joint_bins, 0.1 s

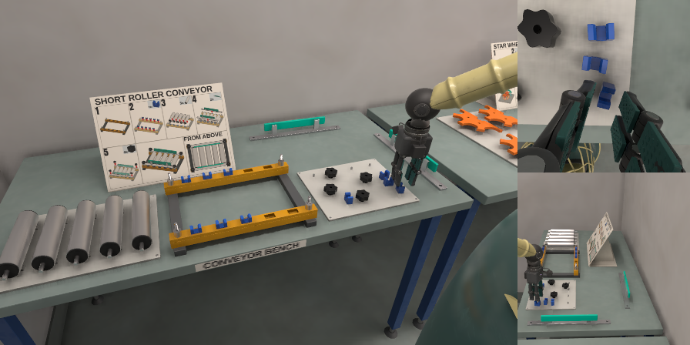R joints 143 54 16 115 -73 -56 -117, 630 -426 59, 0 0 -100, -45 -90 0, 30. Torso joints 605. Base. Camera 67 340 659, 74 -37 -56, -45 -89 -2

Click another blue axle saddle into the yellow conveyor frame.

127 128 128 128 128 129 128 69 128 128 128 128
